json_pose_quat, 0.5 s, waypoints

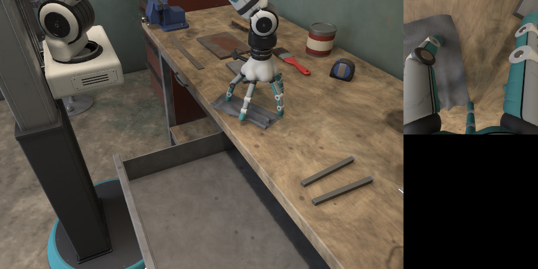R 531 -264 167, 3 2 -100, 82 -57 1, 158, tips 0 -89 146, 112 -36 130, 51 69 147, -52 71 146, -111 -36 131. Camera 67 -951 702, 29 72 -63, 92 -39 -3
{"arm": {"position": [0.531, -0.264, 0.167], "rotation": [0.003, -0.885, -0.466, -0.019], "gripper": 0.158, "thumb": [0.000, -0.089, 0.146], "index": [0.112, -0.036, 0.130], "middle": [0.051, 0.069, 0.147], "ring": [-0.052, 0.071, 0.146], "little": [-0.111, -0.036, 0.131]}}

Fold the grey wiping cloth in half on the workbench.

{"arm": {"position": [0.531, -0.264, 0.179], "rotation": [0.004, -0.885, -0.466, -0.021], "gripper": 0.143, "thumb": [0.000, -0.079, 0.149], "index": [0.107, -0.035, 0.135], "middle": [0.046, 0.064, 0.149], "ring": [-0.047, 0.064, 0.149], "little": [-0.107, -0.035, 0.135]}}
